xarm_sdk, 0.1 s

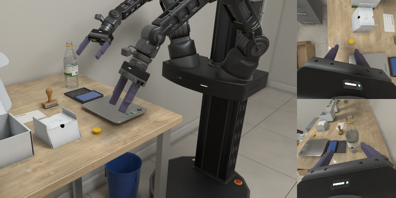R 451 -422 148, 81 18 -55, 22 -98 0, 105. L 670 26 102, 48 -13 -87, -26 -96 0, 60. Camera 1303 722 535, -69 -61 -40, -67 74 4
right.set_servo_cartesian([451.4, -421.9, 148.4, -179.9, -56.7, 12.6])
right.set_gripper_position(815)
left.set_servo_cartesian([669.6, 25.9, 102.3, -179.9, -30.0, -15.3])
left.set_gripper_position(466)

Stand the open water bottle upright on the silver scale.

right.set_servo_cartesian([452.2, -448.6, 134.5, -179.8, -63.1, 13.8])
left.set_servo_cartesian([683.2, 4.9, 84.3, -179.9, -33.9, -17.0])
left.set_gripper_position(454)
